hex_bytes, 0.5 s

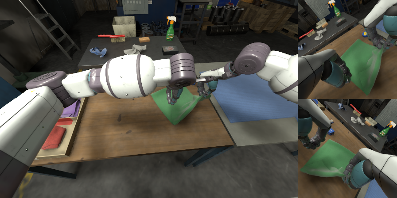R 299 450 408, 5 98 -19, -42 19 89, 0, tips 23 50 152, 29 71 154, 6 68 153. L 124 453 360, 5 98 -19, 8 -20 -98, 0, tips 21 -55 152, 30 -66 155, 6 -62 153. Base. Head -6 50. Camera 1406, 0 77 64, 100 0 0

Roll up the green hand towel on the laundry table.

80B7D184D7E57F4802FFF8008008008008008008008008007EC7BA7FF81C802802FFF7EE8928448027998267FB7BD81B800800800800800
